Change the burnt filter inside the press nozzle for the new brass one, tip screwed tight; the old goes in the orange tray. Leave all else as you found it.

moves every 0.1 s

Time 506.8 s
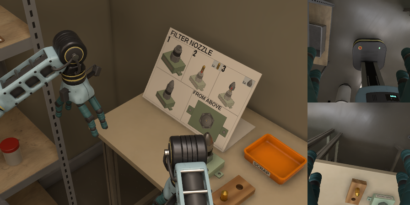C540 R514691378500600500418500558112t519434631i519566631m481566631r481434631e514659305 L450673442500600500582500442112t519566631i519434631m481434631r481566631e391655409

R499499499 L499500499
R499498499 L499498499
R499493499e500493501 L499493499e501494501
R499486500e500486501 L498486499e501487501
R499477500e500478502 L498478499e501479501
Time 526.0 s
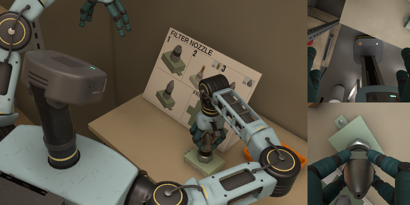C540 R541720466500600500403500476019t519483630i519518631m481518631r481482631e569671395 L463634501500600500590500457112t519566631i519434631m481434631r481566631e411617459

R500498499500424500500
R500498499500424500500r500539475
R500498499500424500500t499526487
R500498499501424500500
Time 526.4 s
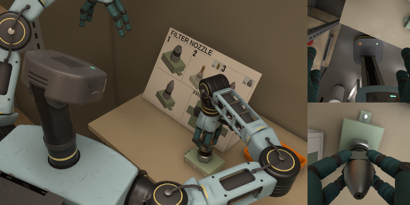C540 R541720466499600499453499412018t520483630i519518631m481517630r481482631e568672395 L463634501500600500590500457112t519566631i519434631m481434631r481566631e411617459

R500498499501424499500e499498501
R499498499501424499500
R499498499501424499500
R499498499500424500500
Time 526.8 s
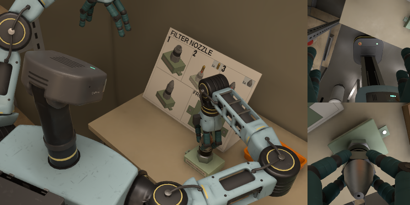C540 R541720467500600500524500403018t519483630i519517631m481517630r481482631e568672395 L463634501500600500590500457112t519566631i519434631m481434631r481566631e411617459

R500498499500424500500
R500499499500424500500
R500499499501424500500
R500498499501424500500e500498499
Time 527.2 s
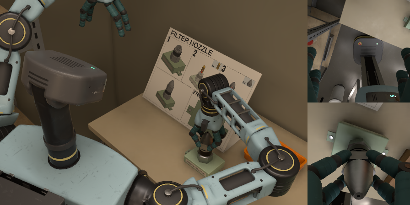C540 R541720467500600499592500462018t519483630i519517631m481517630r481482631e568672395 L463634501500600500590500457112t519566631i519434631m481434631r481566631e411617459

R500498499501424500500
R500499499500424500500
R500499499500424500500
R500499499500424500500
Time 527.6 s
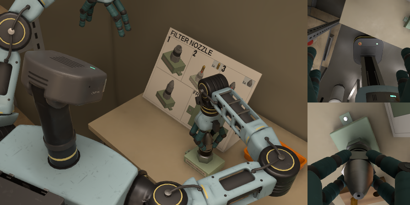C540 R541720467501600500590500543018t519483630i519517631m481517630r481482631e568672395 L463634501500600500590500457112t519566631i519434631m481434631r481566631e411617459

R500499499500424500500
R500499499500427500500
R500499499500433500500
R500499499500447500500t499514495i500478490m500478490r500522490
